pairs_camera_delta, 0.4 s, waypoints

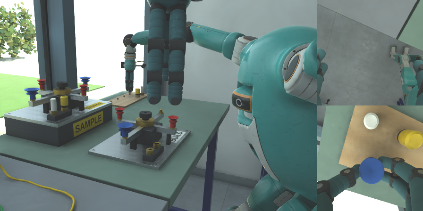R -150 -94 1409, -4 96 26, 5 26 -96, 19, tips 0 -18 144, 12 19 146, -12 18 146. L 9 -35 365, -3 96 26, 4 -26 96, 126, tips 0 75 145, 12 -74 147, -12 -74 147. Base. Camera 1150, 3 -96 -26

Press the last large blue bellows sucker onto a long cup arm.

R: position x=+1 y=-19 z=-5 grip=-17 thumb thumb_x=+0 thumb_y=+20 thumb_z=-9 index index_x=+0 index_y=-16 index_z=-6 middle middle_x=+0 middle_y=-16 middle_z=-7 | L: position x=+0 y=+0 z=+0 | base forward=+0 left=+0 turn_left=+0.0
